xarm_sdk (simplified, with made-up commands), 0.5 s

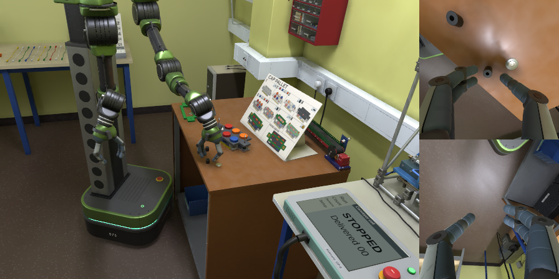R 206 -467 75, 16 0 -99, 55 83 9, 50, tips 0 -34 146, 12 33 146, -12 33 146. L 567 -284 38, -8 3 -100, 94 -33 -9, 38, tips 0 28 146, 12 -27 146, -12 -28 146. Base. Camera 835 -1460 826, -19 84 -50, 97 24 4
right.set_servo_cartesian([206.2, -467.2, 74.8, 174.8, 7.4, 145.7])
right.set_gripper_position(337)
right.move_thumb(0.0, -34.0, 145.7)
right.move_index(11.5, 33.1, 146.4)
right.move_middle(-11.5, 33.1, 146.4)
left.set_servo_cartesian([567.0, -284.2, 37.9, -175.0, -0.1, 70.5])
left.set_gripper_position(259)
left.move_thumb(0.0, 27.9, 145.6)
left.move_index(11.5, -27.4, 146.3)
left.move_middle(-11.5, -27.8, 146.2)
base.move(0.0, 0.0, 0.0)

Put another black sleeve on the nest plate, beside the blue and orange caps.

right.set_servo_cartesian([206.4, -467.2, 74.8, 174.9, 7.5, 145.7])
right.move_thumb(0.0, -33.9, 145.9)
right.move_index(11.5, 33.4, 146.4)
right.move_middle(-11.5, 33.4, 146.4)
left.set_servo_cartesian([566.0, -284.3, 18.3, -175.2, -0.1, 70.5])
left.set_gripper_position(158)
left.move_thumb(0.0, 17.7, 142.5)
left.move_index(11.5, -19.1, 144.9)
left.move_middle(-11.5, -19.6, 145.1)
base.move(0.1, -0.2, 0.0)
